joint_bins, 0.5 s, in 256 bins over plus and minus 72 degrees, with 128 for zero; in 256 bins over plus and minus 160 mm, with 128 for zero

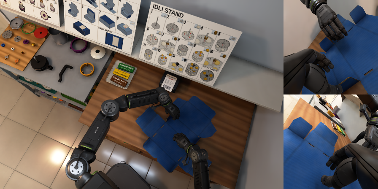R joints 48 33 -53 92 83 -62 -38, 521 -44 882, 3 16 -99, 20 97 17, 21, tips 13 22 104, 17 56 105, 3 56 106, -11 56 102, -24 60 92. L joints 81 25 -90 57 119 -63 -68, 614 86 907, 3 0 -100, -1 100 0, 39, tips 13 -14 104, 18 -65 105, 3 -66 105, -10 -66 102, -23 -68 92. Torso joints 711. Base. Camera 250 -7 2122, 27 24 -93, 67 -74 0

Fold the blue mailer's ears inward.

124 122 122 118 125 137 122 28 128 131 128 128 122 128 128 122 128 128 122 128 129 120 128 123 126 129 123 127 130 123 126 128 128 128 128 128 128 128 128 128 128 128 128 128 128 128 128 128 128 128
